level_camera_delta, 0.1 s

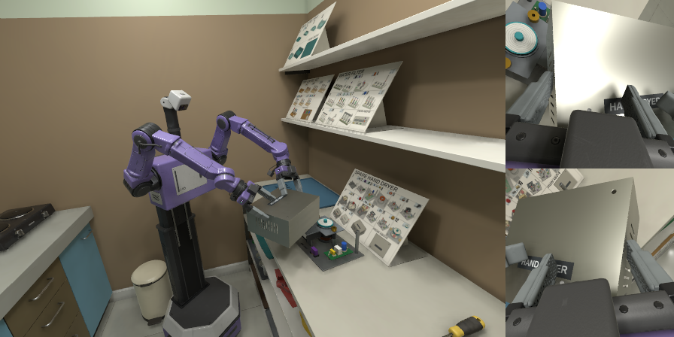R 27 425 820, 78 63 -8, -34 32 -88, 94. L 143 424 945, 16 77 -62, -76 -30 -57, 94. Base. Camera 682, -2 30 95, 100 8 0

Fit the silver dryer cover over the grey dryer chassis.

R503498506501497498500 L495498495498502501499 B500500486
